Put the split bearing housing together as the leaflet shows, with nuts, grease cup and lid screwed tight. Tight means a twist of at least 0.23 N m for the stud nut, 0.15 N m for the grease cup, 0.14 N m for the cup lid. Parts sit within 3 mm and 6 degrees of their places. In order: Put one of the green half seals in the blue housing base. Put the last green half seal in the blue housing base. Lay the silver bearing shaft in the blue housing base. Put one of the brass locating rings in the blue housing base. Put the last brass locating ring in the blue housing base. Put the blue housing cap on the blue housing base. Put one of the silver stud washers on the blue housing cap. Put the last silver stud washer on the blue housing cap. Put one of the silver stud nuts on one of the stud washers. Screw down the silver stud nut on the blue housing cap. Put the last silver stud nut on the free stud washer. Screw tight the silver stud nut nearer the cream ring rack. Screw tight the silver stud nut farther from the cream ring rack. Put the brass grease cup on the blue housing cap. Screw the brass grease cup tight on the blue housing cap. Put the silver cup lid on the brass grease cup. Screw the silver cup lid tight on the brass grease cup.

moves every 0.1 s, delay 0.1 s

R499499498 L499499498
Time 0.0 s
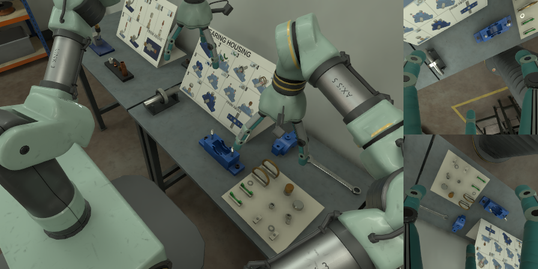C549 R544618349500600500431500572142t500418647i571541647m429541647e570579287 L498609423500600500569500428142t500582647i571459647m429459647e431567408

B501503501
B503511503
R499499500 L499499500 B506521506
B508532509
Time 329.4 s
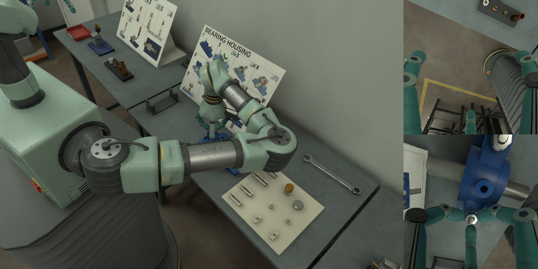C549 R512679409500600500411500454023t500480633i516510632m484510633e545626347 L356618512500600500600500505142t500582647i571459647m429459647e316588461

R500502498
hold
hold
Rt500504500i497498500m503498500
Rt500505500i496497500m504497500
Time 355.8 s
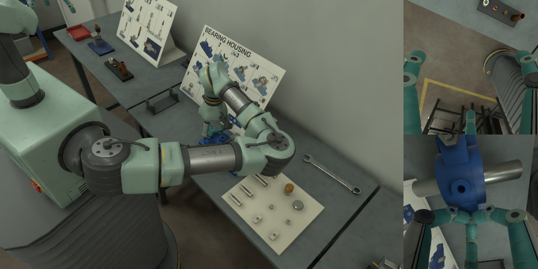C549 R512680409500600500400500505005t500489632i510504632m492506632e545630347 L355618512500600500600500505142t500582647i571459647m429459647e316588461

R500500498500512500500
R500500498500513500500
R500501498500513500500
R500501498500512500500
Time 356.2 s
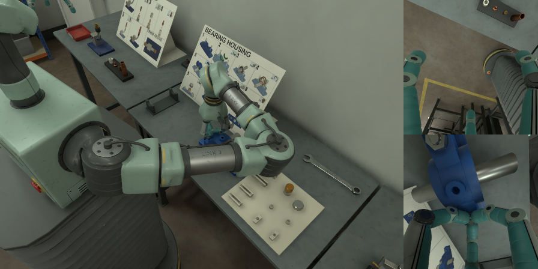C549 R512680409500600500402500518005t500489632i511503632m493507632e544631347 L356618512500600500600500505142t500582647i571459647m429459647e316588461

R500501497500509500500
hold
hold
hold
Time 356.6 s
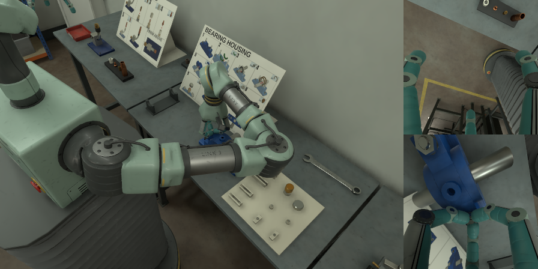C549 R513680409500600500403500526006t500489632i512503632m494507632e544631347 L355619512500600500600500505142t500582647i571459647m429459647e316588461

hold
R500499498500500500500
hold
hold
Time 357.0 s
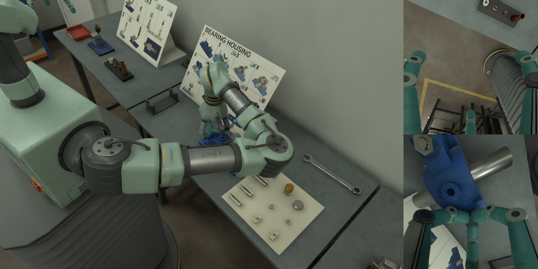C549 R513680409500600500404500527005t500489632i512503632m494507632e544631347 L356618512500600500600500505142t500582647i571459647m429459647e316588461

hold
hold
hold
hold
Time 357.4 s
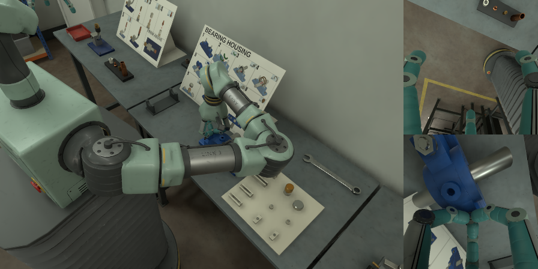C549 R513680409500600500404500527005t500489632i512503632m494507632e544631347 L356618512500600500600500505142t500582647i571459647m429459647e316588461

hold
hold
Rt500509493i484494488m511490488
Rt500500498i494500496m501496496
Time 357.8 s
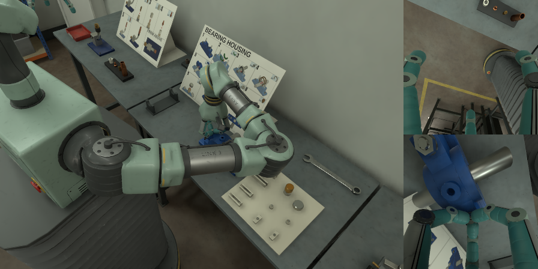C549 R513680409500600500404500526005t500489632i512503632m494507632e544631347 L356618512500600500600500505142t500582647i571459647m429459647e316588461

Rt500493500i503506500m491502500
Rt500491501i506507501m489503501
Ri506506502m490503502
hold
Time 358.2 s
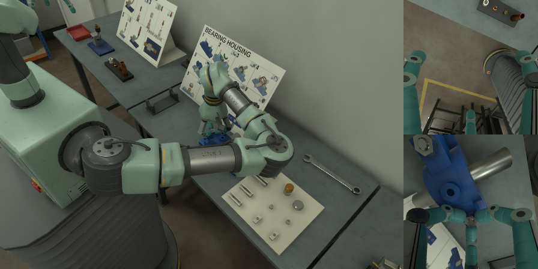C549 R512680409500600500404500527021t500481632i516509632m485509632e544631347 L356618512500600500600500505142t500582647i571459647m429459647e316588461

Rt500499501i501501501m498501501
R500499500
hold
Rt500501500i501501500
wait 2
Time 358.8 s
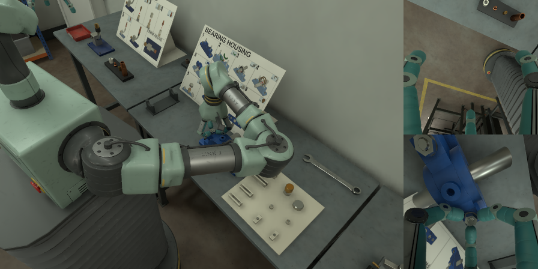C549 R512680409500600500404500527023t500481633i517510632m483510633e544631347 L356618512500600500600500505142t500582647i571459647m429459647e316588461

R500500498500496500500
R500500498500491500500i499500500
R500499498500486500500
R500498498500484500500t500499500
R500498498500482500500i500499500
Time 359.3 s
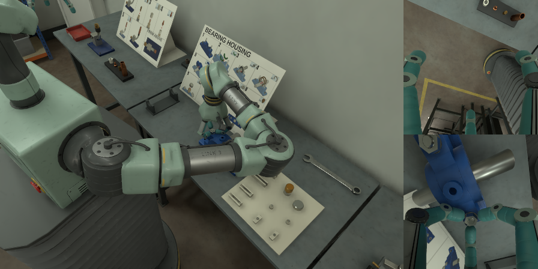C549 R512680409500600500402500517023t500481633i517511633m483510633e544630347 L356618512500600500600500505142t500582647i571459647m429459647e316588461

R501497498500482500500
R500497499500483500500
R500497499500486500500
hold
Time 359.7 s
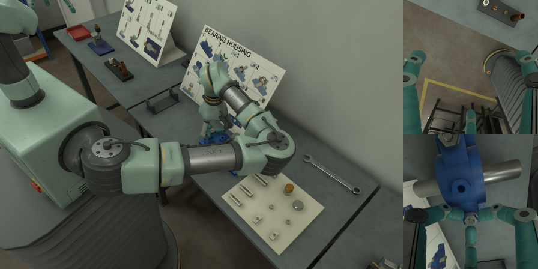C549 R513679409500600500400500500024t500480633i517510633m483510633e545629347 L356618512500600500600500505142t500582647i571459647m429459647e316588461

hold
hold
hold
Rt500503500i497499500m503498500
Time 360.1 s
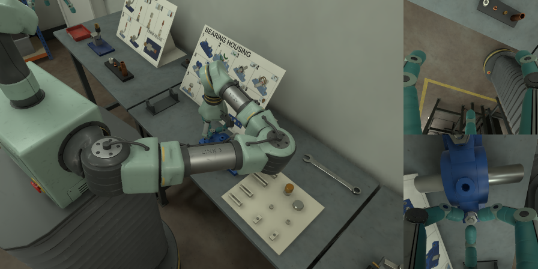C549 R512679409500600500400500493024t500480633i517510633m483510633e545628347 L356618512500600500600500505142t500582647i571459647m429459647e316588461

R501498498501502500500t500505500i495498500m505497500
Rt500505500i495498500
R501499498500503500500t500504500i495497500m505497500
R500500498500503500500t500504500i500499500m505497500
R500500499500503500500t500502498i496497497m504498497
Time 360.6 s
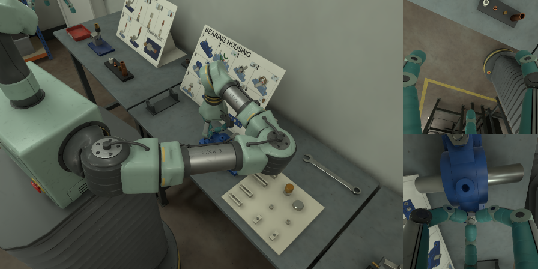C549 R513679409500600500400500495014t500485633i513508634m487507634e545628347 L356618512500600500600500505142t500582647i571459647m429459647e316588461

R500501499t500506495i489493491m511494491
R500501499500502500500t500511491i482490485m516490485
R500501499500506500500t500508494i486492490m513493490
R500501499500511500500t500508495i486492489m514492489
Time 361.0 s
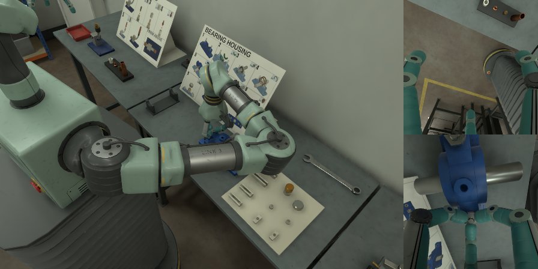C549 R513679409500600500400500498011t500487631i512507632m489507632e545628347 L355618512500600500600500505142t500582647i571459647m429459647e316588461

R499502499500515501500t500509494i485491487m514492489
R499503499500516501500t500510494i483491485m515491488
R500504498500517501500t500511493i481491484m515490488
R500504498500517500500t500509495
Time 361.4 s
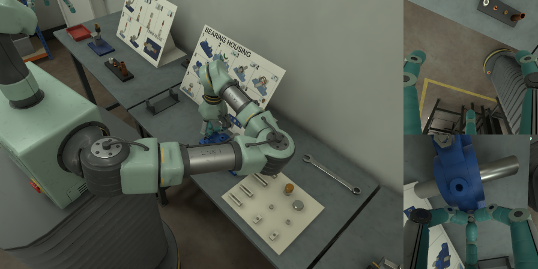C549 R512678409500600501401500512010t500488629i514505633m490507630e544629347 L355618512500600500600500505142t500582647i571459647m429459647e316588461

R500504498500514500500
R500504498500511500500
R500504498500508500500
R500504498500507500500
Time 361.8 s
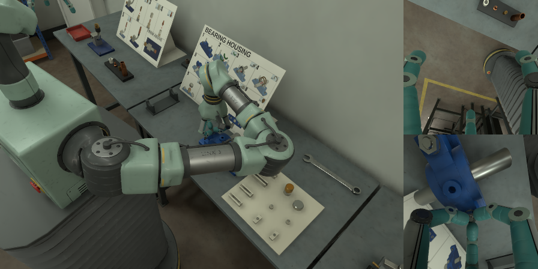C549 R512678409501600501403500525010t500488629i514504633m491508630e544630347 L355618512500600500600500505142t500582647i571459647m429459647e316588461

R500504498499507500500
R500504498500507501500
R500504498500507501500
R500504498500506501500
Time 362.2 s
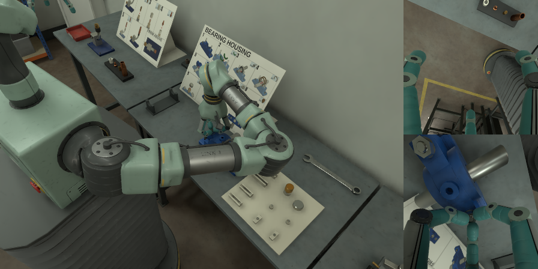C549 R512678409500600500406500533010t500488629i515504633m491509631e544631347 L355618512500600500600500505142t500582647i571459647m429459647e316588461

R500504498500506500500
R500505498500506500500
R500505498500506500500
R500505498500506500500
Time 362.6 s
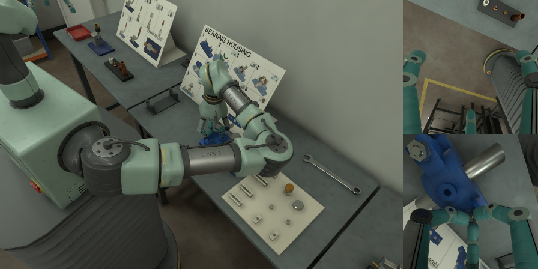C549 R512678409500600500407500538011t500488629i515503633m491509631e544631347 L355618512500600500600500505142t500582647i571459647m429459647e316588461

hold
hold
hold
Rt500509495i478495484m513486487
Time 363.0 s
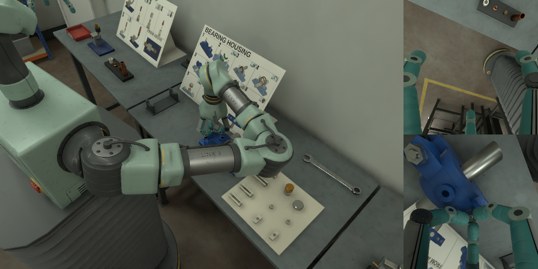C549 R512678409500600501409500542011t500488629i516503633m492509631e544632347 L355618512500600500600500505142t500582647i571459647m429459647e316588461

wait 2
R500501498t500505498i488497493m507493495
R499498497t500500499i499500500m501500500
R499496497500498500500t500498500i501501500m499501500
R499495497500495500500t500497500i503502500m497501500
R500495498500489500500t500496501i504502500m497502500
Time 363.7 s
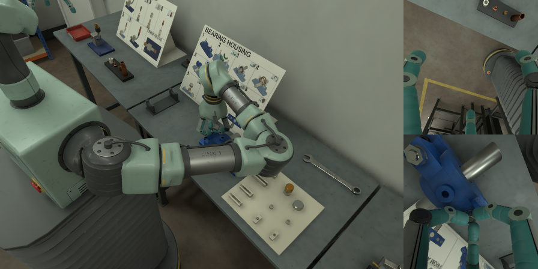C549 R512678409500600500409500542012t500487629i515503633m491510631e544631347 L356619512500600500600500505142t500582647i571459647m429459647e316588461

R500496499500483500500t500498500m497501500
R501498499500479500500t500497502i501503500m496500501
R501500499500477500500t500497502i500504500m496499501
R501501499500477500500t500497502i499504499m496499501
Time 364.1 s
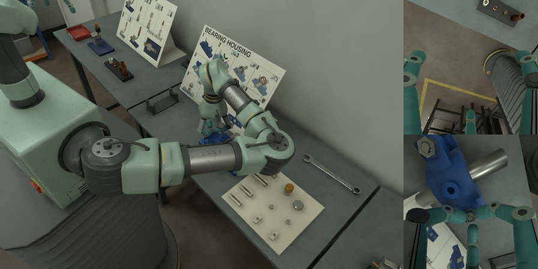C549 R512677409500600500402500522020t500483631i518507633m486511632e544629347 L355618512500600500600500505142t500582647i571459647m429459647e316588461

R500502498500478500500t500498502
R500503498500483500500i499501500
R499503498500488500500
hold
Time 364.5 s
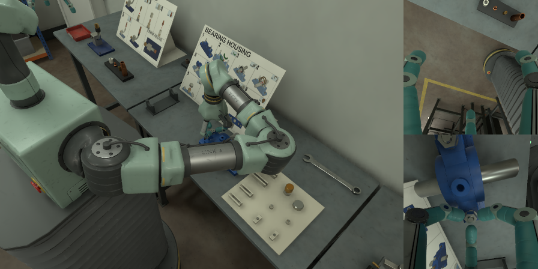C549 R512678409500600500400500503023t500481633i517509633m484510632e545628347 L356618512500600500600500505142t500582647i571459647m429459647e316588461

R500501499m499500501
hold
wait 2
Rt500504500i496498500m504497500
Rt500505500i495498500
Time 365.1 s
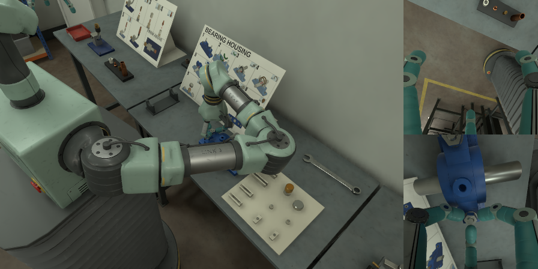C549 R512679409500600500400500499023t500481633i517509633m483510633e545628347 L356618512500600500600500505142t500582647i571459647m429459647e316588461

Rt500505500i495498500m505497500
Rt500499500i495497500m505497500
Ri500500499m502499499
Rt500502498i497498497m503498497
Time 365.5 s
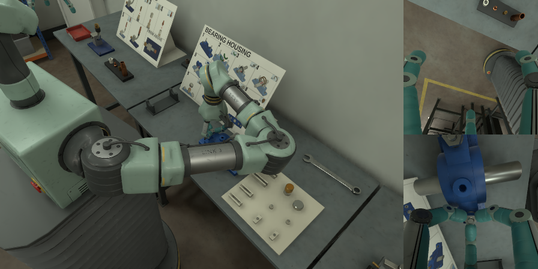C549 R512679409500600500400500499014t500485633i513507633m488507633e545628347 L356618512500600500600500505142t500582647i571459647m429459647e316588461

Rt500506497i494497495m505497495
R500499498t500504499i496498498m503498498
Rt500503499i496498498m504498498
Rt500503499i495497497m504497497
R499501498i496497497
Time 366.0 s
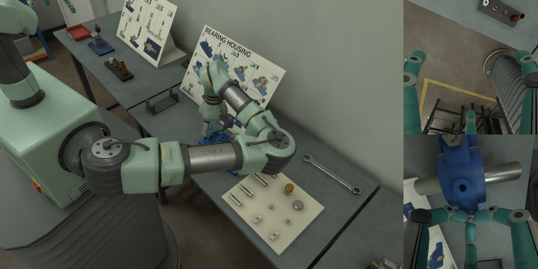C549 R512679409501600500400501499012t500486632i512507632m488506632e545628347 L356618512500600500600500505142t500582647i571459647m429459647e316588461

hold
R499502498i496497497
hold
R500503498500499501500i495497497m505497497
Rt500504498m506497496
Ri494497496
R500502498500500500500
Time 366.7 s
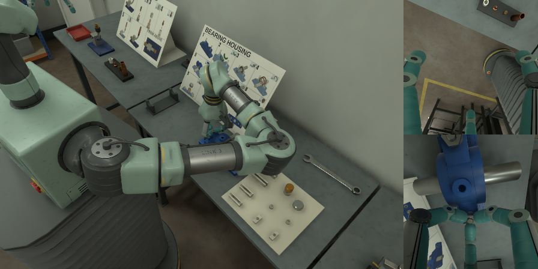C549 R512679409500600500400500498012t500485632i511507632m488506632e545628347 L355618512500600500600500505142t500582647i571459647m429459647e316588461

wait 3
Rt500508497i490494493m511494493
R500503499t500512493i484491487m516491487
Rt500513492i483490486m518490486
R500504499500501500500
R500504499500507500500
R500505499500514500500
R500505499500520501500i482490485
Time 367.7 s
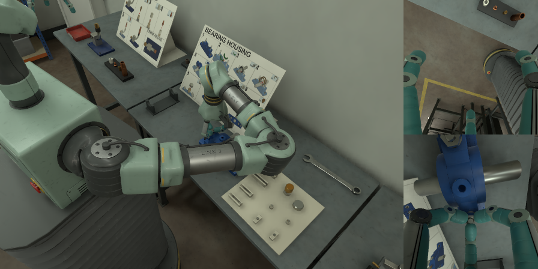C549 R512679409501600501400501504011t500486631i512507633m489507631e545628347 L355618512500600500600500505142t500582647i571459647m429459647e316588461

R500505499500524501500
R499505499500526501500i481490484
R499505498499525500500
R499505498499520500500m515488487
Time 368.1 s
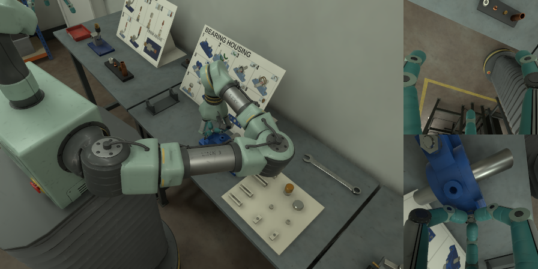C549 R513679409500600501404500529013t500486631i515506633m491509631e544630347 L356618512500600500600500505142t500582647i571459647m429459647e316588461

R499505497500513500500i478491483
R499505497500508499500
R499504496500506499500i478490482m511487489
R498504496499505500500i480490484m512488489
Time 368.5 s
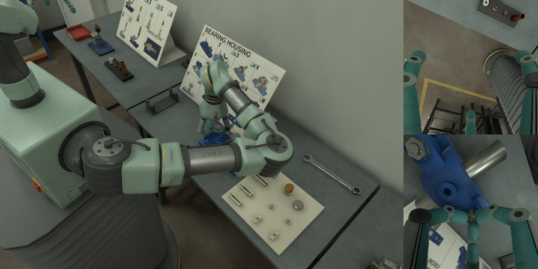C549 R513679410501600501408500540011t500486631i514507633m494509630e544631347 L355619512500600500600500505142t500582647i571459647m429459647e316588461

R498504495499505501500
hold
R498504494t500513493
hold
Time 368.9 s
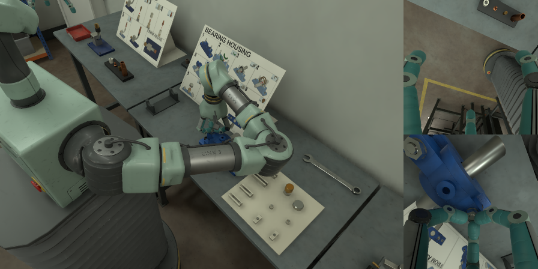C549 R513679411501600501410501543008t500486630i510509633m496508629e544632348 L356619513500600500600500505142t500582647i571459647m429459647e316588461

hold
Rt500513493
Rm508495495
R496502493t500506497i492492493m505498497
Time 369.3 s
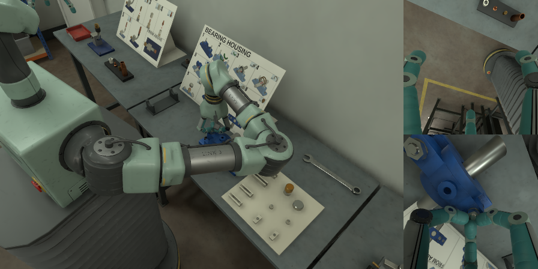C549 R513679411501600501410501543003t500488630i505511631m496502626e544632348 L356619513500600500600500505142t500582647i571459647m429459647e316588461

R496500492t500499500i503499502m501500500
R496498493t500498499i507501505m500502499
R497496494t500498499i508502504m500503499
R497493495t500497500i510503504m499504499
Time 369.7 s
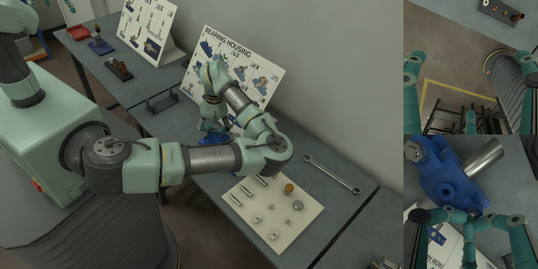C549 R513679410500600501410500544009t500484631i503513629m493503628e544631347 L356619512500600500600500505142t500582647i571459647m429459647e316588461

R499489496t500493501i515503503m492506501
R501484498t500492502i512500502m489507504
R502481499t500497501i508498501
R501482500m494503503
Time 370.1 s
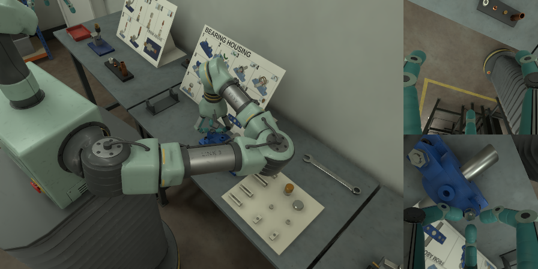C549 R512675409500600500410500544026t500477633i518513633m485509630e544629347 L356618512500600500600500505142t500582647i571459647m429459647e316588461

Ri501498500m497502502
Rm498501502
R500497498
hold
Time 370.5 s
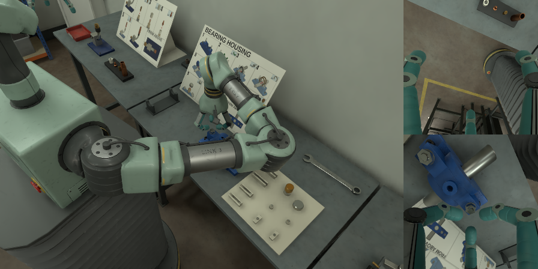C549 R512672409500600500410500544028t500478632i519512633m482511632e544627348 L356618512500600500600500505142t500582647i571459647m429459647e316588461

hold
R504483496500498500500
R509469492500495500500
R525464480500487500500
R540471467500479500500
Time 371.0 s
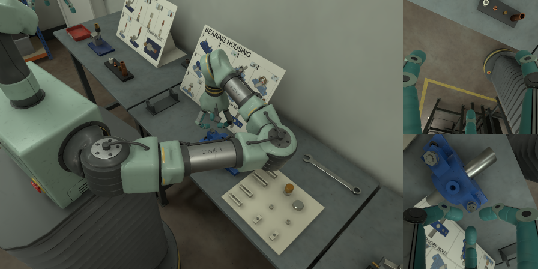C549 R514667408500600500409500541028t500478632i519511633m481511633e545622346 L356618512500600500600500505142t500582647i571459647m429459647e316588461

R552482457500473500500
R556491453500470500500
R557496451500469500500
R556499450500468500500
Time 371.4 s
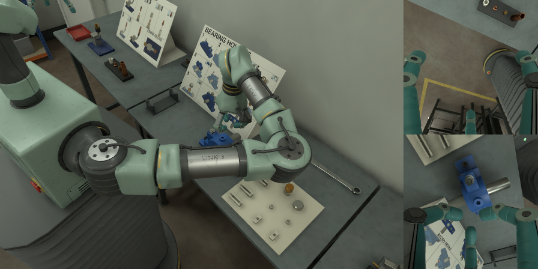C549 R527661398500600500402500518028t500478632i519511633m481511633e547617331 L356618512500600500600500505142t500582647i571459647m429459647e316588461

R557499451500468500500
R557500452500468500500
R556503452500469500500
R555509453500470499500
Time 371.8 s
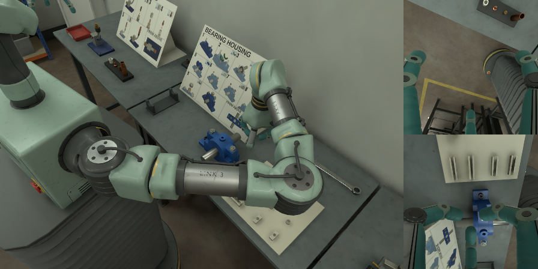C549 R548661381499600500402500479028t500478632i519511633m481511633e546613309 L356618512500600500600500505142t500582647i571459647m429459647e316588461

R551517455500474499500
R546524459500477499500
R540528464500482499500
R534529469500486499500
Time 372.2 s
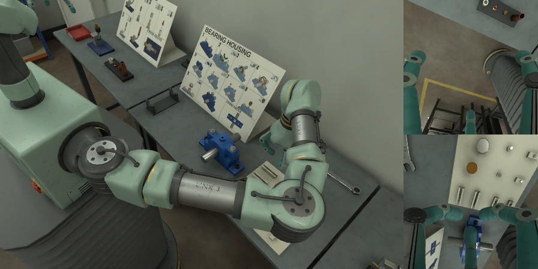C549 R564667367499600501412500452028t500478632i519511633m481511633e543615299 L356618512500600500600500505142t500582647i571459647m429459647e316588461

R527525476500491499500
R519520483500494500500
R511512490500496500500
hold
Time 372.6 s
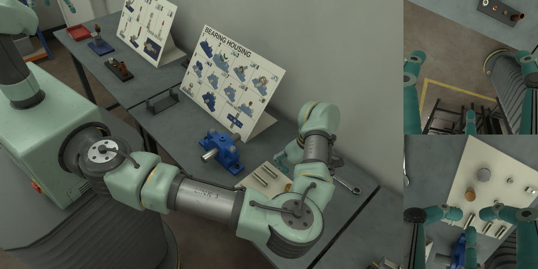C549 R573675360499600501418500443028t500478632i519511633m481511633e542617296 L356618512500600500600500505142t500582647i571459647m429459647e316588461

hold
R500499499
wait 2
Rt500497502i502501502m498501502
Rt500486510i513507511m487507511
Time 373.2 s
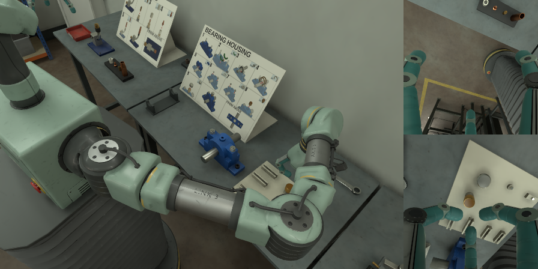C549 R574676359500600500419500442028t500478632i519511633m481511633e542617296 L356618512500600500600500505142t500582647i571459647m429459647e316588461

Rt500464516i532518516m468518516
Rt500451512i544525511m455526511
Rt500457504i539522503m461523503
Rt500474498
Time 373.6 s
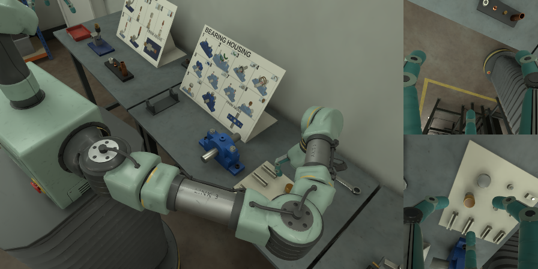C549 R574676359500600500419500442113t500435649i556532650m444532649e542617296 L356618512500600500600500505142t500582647i571459647m429459647e316588461

hold
Ri502501499
hold
R500499500t500511500i493496500m507496500
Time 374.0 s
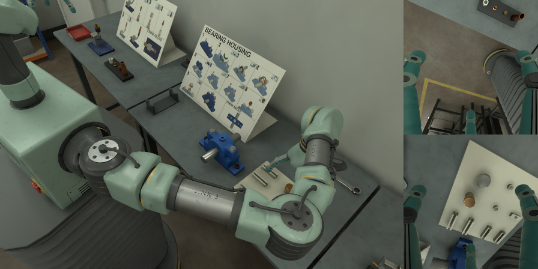C549 R574676359500600500419500442142t500418647i571541647m429541647e542617296 L356618512500600500600500505142t500582647i571459647m429459647e316588461

R500500500t500513500i490494500m510494500
R500501501t500511499i491495499
R499502501t500507499i492496499m508495499
R499503500t500505499i491495499m508495499
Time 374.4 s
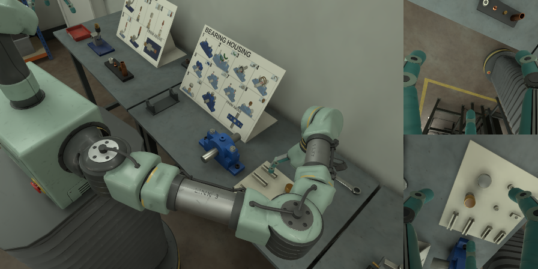C549 R574676360500600500419500442125t500431647i561535647m439536647e542617296 L356618512500600500600500505142t500582647i571459647m429459647e316588461

R498503500t500505500i490494500m509495499
R498503500t500505500i490494500m510494500
R499502500t500507500i489494500m511494500
R499502500t500508500i490494500m511494500
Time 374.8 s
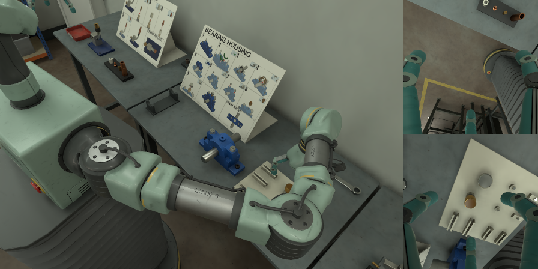C549 R574677360500600500419500442101t500438646i549528647m451528647e542618297 L356618512500600500600500505142t500582647i571459647m429459647e316588461

R499502500t500508500i490494500m510494500
R499502500t500508500i490494500m510494500
R499502500t500508500i490494500m510494500
R499507500t500508500i489494500m510494500
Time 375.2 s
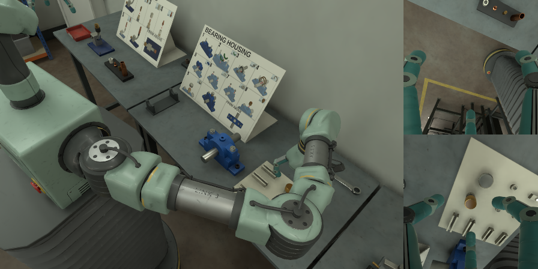C549 R574678360500600500419500442078t500447646i538522647m462522647e542618297 L356618512500600500600500505142t500582647i571459647m429459647e316588461

R499515500t500512500i490494500m510494500
R499522500t500512500i495497500m504497500
R499526500t500512500i496498500m504497500
R499525500t500505500i499499500m501499500
